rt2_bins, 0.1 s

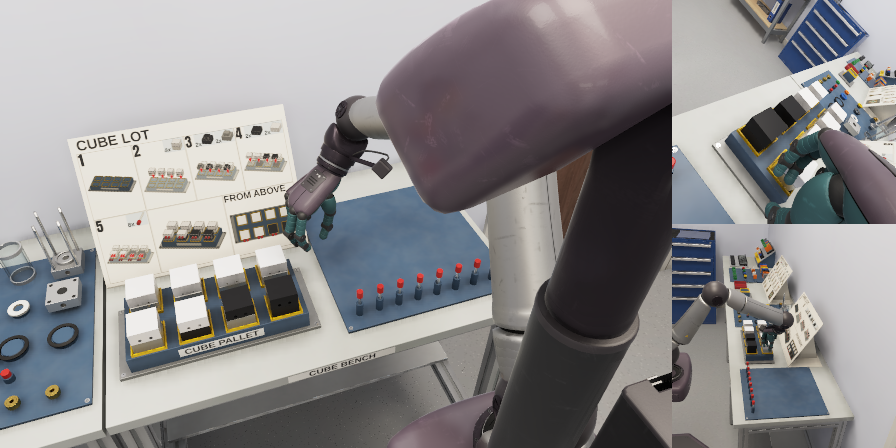R 526 162 926, 0 1 -100, -32 95 1, 27, tips 15 26 124, 24 68 125, 6 67 125, -10 40 66, -21 39 59. Base. Camera -199 336 1602, 72 -22 -65, -31 -95 -2

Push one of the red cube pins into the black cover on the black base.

0 129 125 121 128 127 129 202 128 128 128 128 127 128 128 127 128 128 128 128 128 128 128 128 128 128
